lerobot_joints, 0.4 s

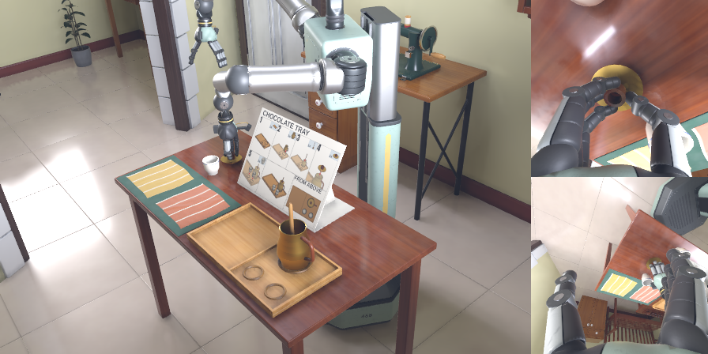R joints 149 55 -138 102 -78 34 -20, 511 -368 1079, 9 15 -98, -86 50 0, 126, tips 0 -75 145, 23 74 147, 0 74 147, -23 74 147. L joints 95 -2 -113 87 -67 6 76, 472 -68 793, -1 -1 -100, 24 97 -1, 25, tips 0 16 143, 23 -8 143, 0 -27 148, -23 -8 143. Torso joints 675. Base. Camera 545 1859 1883, -9 -84 -53, -99 15 -8
{"right_j1.pos": 149.2, "right_j2.pos": 54.8, "right_j3.pos": -138.0, "right_j4.pos": 101.8, "right_j5.pos": -77.9, "right_j6.pos": 33.9, "right_j7.pos": -20.5, "right_grip.pos": 100, "right_thumb_x.pos": 0.0, "right_thumb_y.pos": -75.3, "right_thumb_z.pos": 145.1, "right_index_x.pos": 23.0, "right_index_y.pos": 73.6, "right_index_z.pos": 146.7, "right_middle_x.pos": 0.0, "right_middle_y.pos": 73.6, "right_middle_z.pos": 146.7, "right_ring_x.pos": -23.0, "right_ring_y.pos": 73.6, "right_ring_z.pos": 146.7, "left_j1.pos": 95.1, "left_j2.pos": -1.9, "left_j3.pos": -112.6, "left_j4.pos": 87.1, "left_j5.pos": -66.9, "left_j6.pos": 6.5, "left_j7.pos": 75.6, "left_grip.pos": 20, "left_thumb_x.pos": 0.0, "left_thumb_y.pos": 15.9, "left_thumb_z.pos": 143.1, "left_index_x.pos": 23.0, "left_index_y.pos": -7.6, "left_index_z.pos": 142.8, "left_middle_x.pos": 0.0, "left_middle_y.pos": -27.1, "left_middle_z.pos": 147.8, "left_ring_x.pos": -23.0, "left_ring_y.pos": -8.5, "left_ring_z.pos": 143.1, "t1.pos": 674.7, "forward.pos": 0.0, "left.pos": 0.0, "turn_left.pos": 0.0}

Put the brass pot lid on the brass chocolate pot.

{"right_j1.pos": 149.3, "right_j2.pos": 54.9, "right_j3.pos": -138.0, "right_j4.pos": 101.9, "right_j5.pos": -78.0, "right_j6.pos": 33.9, "right_j7.pos": -20.4, "right_grip.pos": 100, "right_thumb_x.pos": 0.0, "right_thumb_y.pos": -75.3, "right_thumb_z.pos": 145.1, "right_index_x.pos": 23.0, "right_index_y.pos": 73.6, "right_index_z.pos": 146.8, "right_middle_x.pos": 0.0, "right_middle_y.pos": 73.6, "right_middle_z.pos": 146.8, "right_ring_x.pos": -23.0, "right_ring_y.pos": 73.6, "right_ring_z.pos": 146.8, "left_j1.pos": 98.2, "left_j2.pos": -1.1, "left_j3.pos": -110.8, "left_j4.pos": 89.2, "left_j5.pos": -68.7, "left_j6.pos": 8.8, "left_j7.pos": 76.7, "left_grip.pos": 9, "left_thumb_x.pos": 0.0, "left_thumb_y.pos": 15.5, "left_thumb_z.pos": 143.6, "left_index_x.pos": 23.0, "left_index_y.pos": -14.6, "left_index_z.pos": 145.4, "left_middle_x.pos": 0.0, "left_middle_y.pos": -13.6, "left_middle_z.pos": 144.9, "left_ring_x.pos": -23.0, "left_ring_y.pos": -15.3, "left_ring_z.pos": 145.6, "t1.pos": 674.7, "forward.pos": 0.0, "left.pos": -0.1, "turn_left.pos": 0.0}
